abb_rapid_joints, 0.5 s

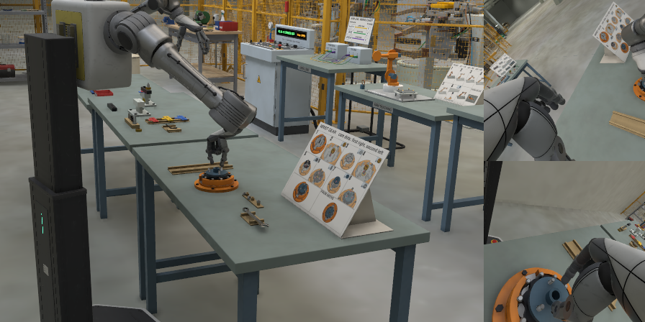R joints 25 51 -52 116 81 -61 -53, 438 -165 95, -2 3 -100, -23 97 3, 17, tips 15 27 134, 16 75 135, 7 47 80, -11 44 71. L joints 49 64 -26 128 82 -79 17, 568 211 466, 0 0 -100, -64 77 0, 104, tips 9 10 133, 25 -112 135, 6 -113 135, -11 -113 131. Torso joints 938. Base. Camera -840 -1970 743, 59 76 -28, 79 -61 2
T_ROB_R: MoveAbsJ [25.4,51.3,-52.1,115.7,80.7,-61.1,-53.0], vmax, fine, tool0;
T_ROB_R: g_MoveTo 17.4;
T_ROB_R: Set_thumb [14.7,27.1,134.1];
T_ROB_R: Set_index [16.0,74.5,135.2];
T_ROB_R: Set_middle [7.2,46.9,79.7];
T_ROB_R: Set_ring [-10.6,43.7,71.0];
T_ROB_L: MoveAbsJ [48.8,64.2,-25.8,128.3,82.2,-79.2,16.8], vmax, fine, tool0;
T_ROB_L: g_MoveTo 103.7;
T_ROB_L: Set_thumb [8.8,9.9,133.1];
T_ROB_L: Set_index [24.9,-112.5,134.8];
T_ROB_L: Set_middle [6.5,-112.6,135.3];
T_ROB_L: Set_ring [-11.4,-113.3,131.3];
Set_torso [938.0];
Set_base [0.0,0.0,0.0];

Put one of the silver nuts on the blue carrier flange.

T_ROB_R: MoveAbsJ [25.9,60.1,-48.7,112.0,95.7,-68.0,-74.5], vmax, fine, tool0;
T_ROB_R: g_MoveTo 10.8;
T_ROB_R: Set_thumb [14.7,29.7,134.3];
T_ROB_R: Set_index [15.7,72.2,135.2];
T_ROB_R: Set_middle [7.0,46.9,80.7];
T_ROB_R: Set_ring [-10.6,43.8,71.1];
Set_base [0.0,-0.1,0.0];
